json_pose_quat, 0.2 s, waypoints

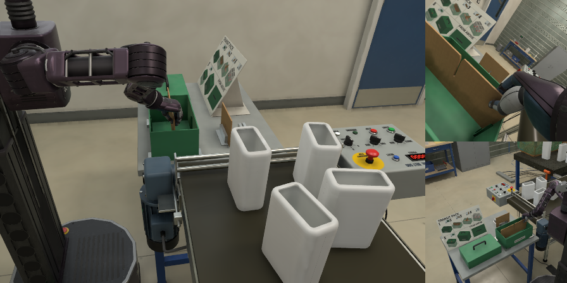R 449 -1 58, 15 15 -98, 97 18 18, 0, tips 12 34 104, 17 45 106, 2 43 104, -11 40 102, -23 41 92. Base. Camera 325 -1007 621, 22 81 -54, 97 -24 3
{"arm": {"position": [0.449, -0.001, 0.058], "rotation": [0.013, 0.633, 0.767, 0.107], "gripper": 0.000, "thumb": [0.012, 0.034, 0.104], "index": [0.017, 0.045, 0.106], "middle": [0.002, 0.043, 0.104], "ring": [-0.011, 0.040, 0.102], "little": [-0.023, 0.041, 0.092]}, "base": [0.000, 0.000, 0.000]}

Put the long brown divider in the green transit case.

{"arm": {"position": [0.449, -0.001, 0.048], "rotation": [0.012, 0.633, 0.767, 0.107], "thumb": [0.010, 0.063, 0.088], "index": [0.016, 0.021, 0.093], "middle": [0.004, 0.036, 0.100], "ring": [-0.010, 0.036, 0.100]}, "base": [0.000, 0.000, -0.001]}
